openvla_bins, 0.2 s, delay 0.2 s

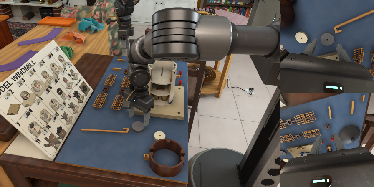R -77 -230 1117, -1 79 61, 14 -60 79, 40. L -7 97 848, -1 79 61, -77 -40 50, 66. Base. Camera 661, 1 -79 -61

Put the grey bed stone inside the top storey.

128 128 128 128 128 128 93 128 139 136 128 128 128 152 128 128 128
